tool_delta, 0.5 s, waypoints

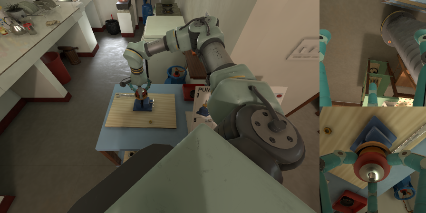R -106 529 501, 0 100 0, -15 0 99, 53, tips 0 -36 138, 29 16 135, -30 17 136. L -433 238 69, 0 100 0, 75 0 66, 142, tips 0 82 147, 71 -41 147, -71 -41 147. Base. Head -41 53. Camera 666, 0 80 60, 100 0 0

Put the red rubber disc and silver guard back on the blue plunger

R500501485500500500511t500495505i506503508m496503506 L500500500500500500500 B500500500
